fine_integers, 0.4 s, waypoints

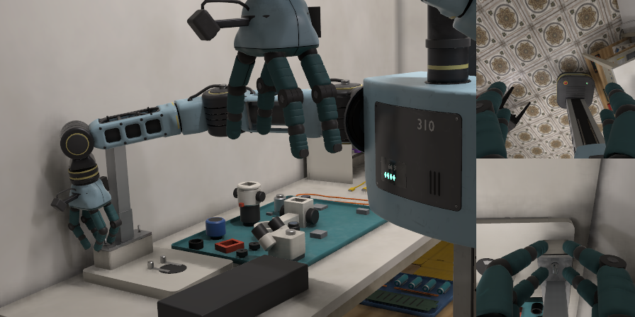R 442 -609 85, -13 -7 -99, 45 -90 0, 16, tips 19 -16 131, 19 16 131, -19 16 131, -19 -17 131. L 494 237 430, 0 0 -100, 0 -100 0, 112, tips 19 66 131, 19 -66 131, -19 -66 131, -19 66 131. Base. Camera 887 901 567, -45 -87 -20, -88 47 -5
44249,-60892,8504,30179,7089,-2224,1587,1902,-1611,13090,1857,1595,13124,-1857,1628,13092,-1857,-1681,13095,49446,23688,42995,-31409,2,32,11170,1856,6610,13104,1857,-6612,13102,-1857,-6611,13103,-1857,6613,13101,0,0,0

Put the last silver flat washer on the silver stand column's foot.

45132,-60298,11389,30178,7088,-2222,1616,1905,-1619,13087,1857,1627,13142,-1857,1592,13097,-1857,-1639,13076,49433,23681,42987,-31411,2,45,11170,1856,6610,13104,1857,-6612,13102,-1857,-6611,13103,-1857,6613,13101,9,-1,4
